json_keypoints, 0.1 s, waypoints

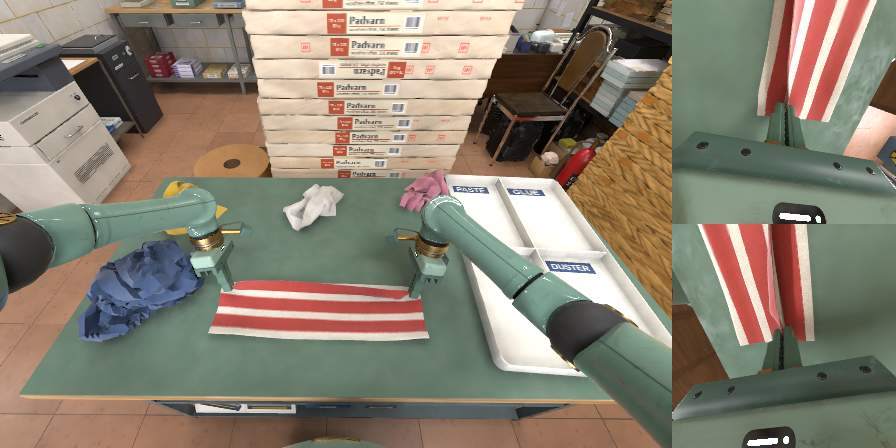R 441 -188 856, -34 14 -93, 94 0 -34, 3. L 459 267 855, -34 -15 -93, -94 1 34, 2. Base. Head 0 48. Camera 119 0 1457, 67 0 -74, 0 -100 0
{"right": {"points": [481.2, -204.8, 967.7, 430.1, -187.8, 859.9, 451.3, -187.8, 852.2]}, "left": {"points": [499.9, 284.6, 966.8, 448.7, 267.0, 859.1, 469.8, 266.8, 851.5]}, "base": [0.0, 0.0, 0.000], "head": [0.001, 0.836]}

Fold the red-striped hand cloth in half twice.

{"right": {"points": [482.3, -204.5, 961.0, 431.3, -187.4, 853.2, 452.2, -187.3, 845.6]}, "left": {"points": [502.7, 284.4, 960.9, 452.2, 266.8, 853.0, 471.9, 266.6, 845.8]}, "base": [-0.1, 0.1, 0.000], "head": [-0.012, 0.835]}
